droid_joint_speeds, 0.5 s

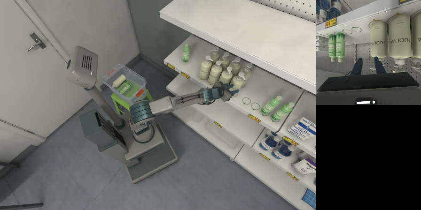R joints 87 17 80 112 17 -2 -39, 643 -128 1046, 92 -2 -38, -1 100 -7, 35. Torso joints 328. Base. Camera 83 -446 1890, 13 45 -88, 90 -43 -9

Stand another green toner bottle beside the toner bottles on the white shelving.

[0.56, 0.03, 0.86, 0.19, -0.11, 0.69, -0.32, 0.68, -0.001, 0.000, 0.000, 0.000]
